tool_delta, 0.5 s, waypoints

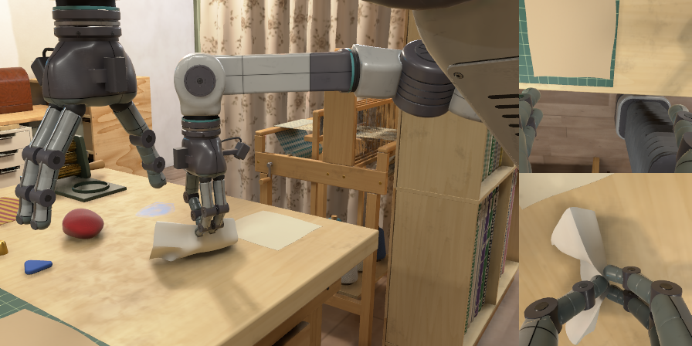R -90 299 796, 0 100 0, 57 0 -82, 0, tips 0 -7 143, 12 6 145, -12 6 145. L -159 152 503, 0 100 0, 59 0 81, 126, tips 0 75 145, 12 -74 147, -12 -74 147. Camera 1238, 0 26 97, 100 0 0

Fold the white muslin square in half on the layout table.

R500555530533500500501t500504498i500497498m500497499 L500499500500500500500
